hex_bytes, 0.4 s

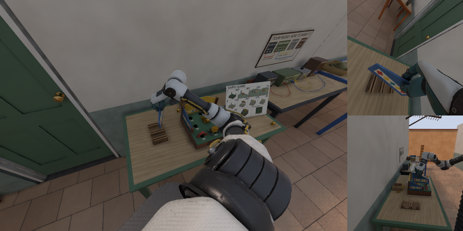R -79 461 495, 5 98 20, -100 5 3, 0, tips 15 39 124, 24 54 126, 8 54 126, -10 41 58, -20 38 54. Base. Head -46 46. Camera 784, 0 72 69, 100 0 0

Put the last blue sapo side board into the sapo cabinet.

7FB811804800800800FFF8008008008008008008008008008008008008008008007CD72E7D7800800
